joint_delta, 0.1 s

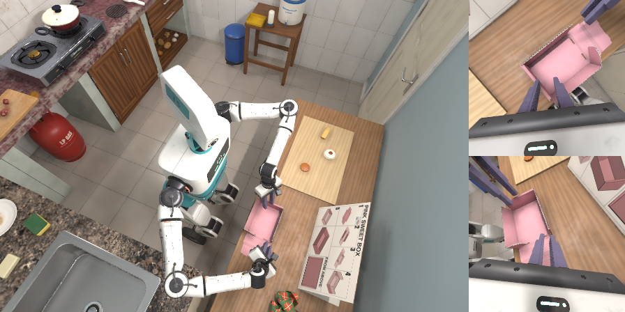R joints 74 59 -85 92 -61 62 -38, 480 -187 69, 1 65 -76, 85 -40 -33, 14. L joints 100 24 -108 116 -100 62 65, 409 7 76, 19 -21 -96, -50 -86 8, 35. Torso joints 316. Base. Camera 424 -457 1356, -20 44 -87, 91 42 0

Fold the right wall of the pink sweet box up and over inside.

R512537483513507509628496 L500537476567412426419504 T498 B500500500
